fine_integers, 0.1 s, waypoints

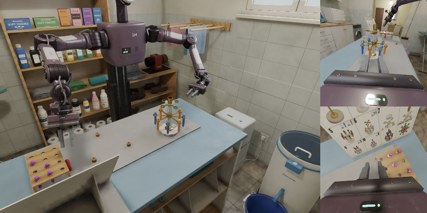R 596 -579 1009, 45 -19 -87, -35 -94 2, 24. L 536 188 976, 25 -95 -17, -97 -25 0, 25. Base. Camera 1290 -660 1521, -68 54 -49, 62 79 1
59556,-57932,100877,28875,-5176,7540,2442,53603,18821,97585,15334,-11831,12968,2481,0,0,0

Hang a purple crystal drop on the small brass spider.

59586,-63330,99511,28817,-5226,7683,2442,53577,18794,97591,15449,-11761,13042,2481,0,-60,-6
